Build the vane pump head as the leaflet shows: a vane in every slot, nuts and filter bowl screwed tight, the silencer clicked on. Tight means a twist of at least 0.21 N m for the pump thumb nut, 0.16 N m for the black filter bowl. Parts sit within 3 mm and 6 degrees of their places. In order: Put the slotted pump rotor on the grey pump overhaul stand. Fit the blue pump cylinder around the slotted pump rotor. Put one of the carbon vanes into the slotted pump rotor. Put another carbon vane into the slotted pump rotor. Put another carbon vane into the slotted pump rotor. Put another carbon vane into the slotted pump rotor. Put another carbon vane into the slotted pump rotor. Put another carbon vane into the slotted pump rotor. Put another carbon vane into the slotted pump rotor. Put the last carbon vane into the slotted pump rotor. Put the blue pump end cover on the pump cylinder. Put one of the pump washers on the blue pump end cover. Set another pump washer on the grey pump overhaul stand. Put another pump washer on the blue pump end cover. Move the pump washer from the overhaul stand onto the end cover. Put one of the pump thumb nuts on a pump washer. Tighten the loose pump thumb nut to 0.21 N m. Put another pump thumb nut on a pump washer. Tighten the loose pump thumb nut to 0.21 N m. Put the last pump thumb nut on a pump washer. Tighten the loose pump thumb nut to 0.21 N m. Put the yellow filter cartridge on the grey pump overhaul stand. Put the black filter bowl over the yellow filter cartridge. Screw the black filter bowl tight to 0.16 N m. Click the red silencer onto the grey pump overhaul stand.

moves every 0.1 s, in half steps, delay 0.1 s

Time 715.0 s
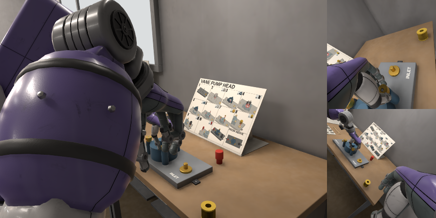C517 R494548343500600500559500581052t515513624i523580625m506581625r490540566e470552271 L493603463500600500404500528016t521470624i523438626m505440625r490458556e400559495

L499498497500548500500t494464484
L498498499500548500500e519504495
L498500499500536500500t492465484
L498500499500524500500
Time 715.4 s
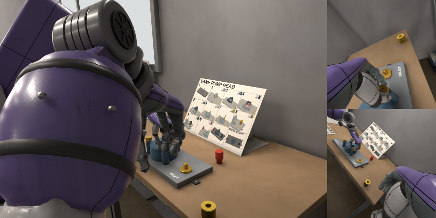C517 R494548342500600500559500581052t515513624i523580625m506581625r490540566e470553271 L492603463500600500418500558016t522470624i523437626m505440625r489457555e402560494

L498500499500518500500t490465484i498520492
L498500499500518500500
L498500499500518500500t489465484i497519492
L502500501500494500500t489465483i496516493m501516492
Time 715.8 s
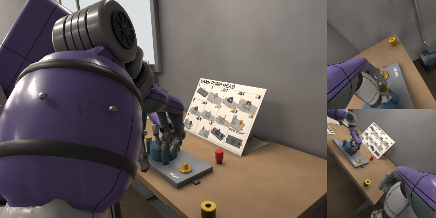C517 R494547342500600500559499581052t515513624i523580625m506581625r490540566e470553271 L492603463500600500426500568014t521469624i526440625m504439625r489457555e404561493

hold
Lt489466483i496515494
hold
hold
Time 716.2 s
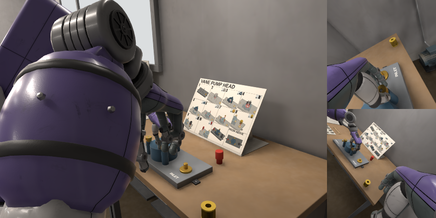C517 R493548342500600500559499581052t515513624i523580625m506581625r490540566e470553271 L492603462500600499423500564016t519470624i524441625m506438625r489457555e403561494

L502500501500500500500t489465484
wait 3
Lt496479493i499508497m500511495
Lt499496499i500501499m500502499
Lt500501500i500499500m500499500
